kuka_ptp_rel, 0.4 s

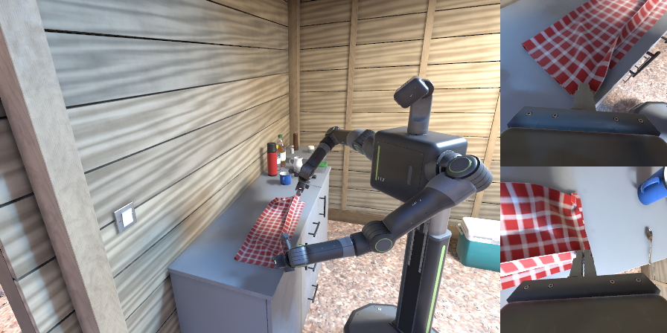R joints -38 80 119 36 -76 78, 234 -600 82, 0 -49 -87, -71 -61 35, 2. L joints 47 -14 35 43 -65 -89, 604 -143 18, 5 -75 -66, -99 4 -11, 0. Torso joints 802. Camera 1047 769 830, -33 -88 -34, -93 37 -6

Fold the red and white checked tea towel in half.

R: PTP_REL {A1 -8.46, A2 -8.37, A3 8.12, A4 -30.97, A5 0.73, A6 11.44}
R: GRIP(0.0)
L: PTP_REL {A1 0.02, A2 0.00, A3 -0.05, A4 0.02, A5 0.02, A6 -0.02}
